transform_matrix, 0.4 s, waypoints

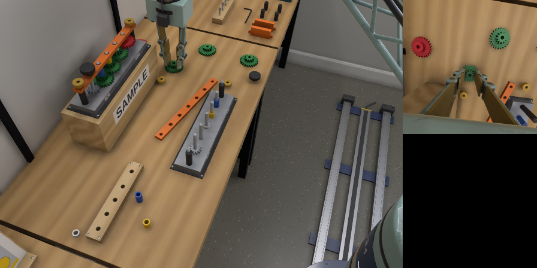R 818 -450 37, 0 0 -100, -100 0 0, 32. Camera 379 448 878, 22 -58 -78, -94 -35 0
matrix: 0.004 -1.000 -0.001 0.818 -1.000 -0.004 0.002 -0.450 -0.002 0.001 -1.000 0.037; gripper: 0.032

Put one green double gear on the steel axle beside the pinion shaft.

matrix: -0.009 -1.000 -0.001 0.799 -1.000 0.009 0.001 -0.443 -0.001 0.001 -1.000 0.074; gripper: 0.000
